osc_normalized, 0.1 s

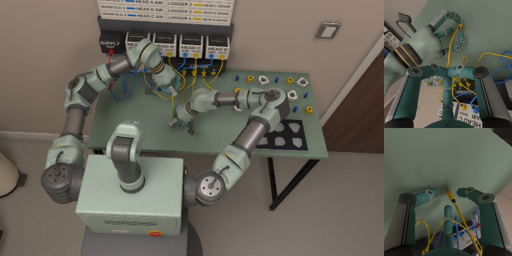R 462 -94 901, 14 46 -88, 22 85 48, 41, tips 0 -28 146, 25 14 146, -24 14 147. L 506 -90 1055, 0 -42 -91, 9 90 -42, 0, tips 0 7 134, 7 -4 134, -6 -5 134. Base. Camera -284 -134 2035, 53 -3 -85, 2 -100 5

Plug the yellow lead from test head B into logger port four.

[0.000, 0.008, -0.003, 0.000, 0.000, 0.000, 0.43, 0.000, 0.000, 0.000, 0.000, 0.000, 0.000, 0.000, 0.000, 0.000, 0.001, 0.002, 0.000, 0.000, 0.000, 0.000, 0.84, 0.000, 0.000, 0.000, 0.000, 0.000, 0.000, 0.000, 0.000, 0.000, 0.000, 0.000, 0.000]
